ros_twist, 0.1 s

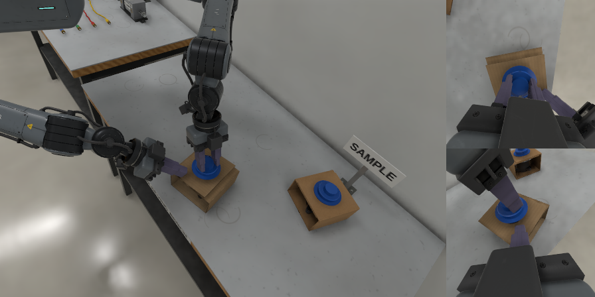R 580 290 94, 29 78 -56, 94 -34 0, 0. L 593 362 121, 26 3 -97, 13 -99 1, 35. Base. Camera 954 156 710, -52 35 -78, 40 91 14

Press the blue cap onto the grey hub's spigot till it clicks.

right_twist: {linear: {x: 0.000, y: 0.000, z: 0.000}, angular: {x: 0.00, y: 0.00, z: 0.00}}
right_gripper: {position: 0.000}
left_twist: {linear: {x: -0.013, y: -0.017, z: -0.011}, angular: {x: 0.00, y: 0.00, z: 0.00}}
left_gripper: {position: 0.000}
cmd_vel: {linear: {x: 0.000, y: 0.000}, angular: {z: 0.00}}
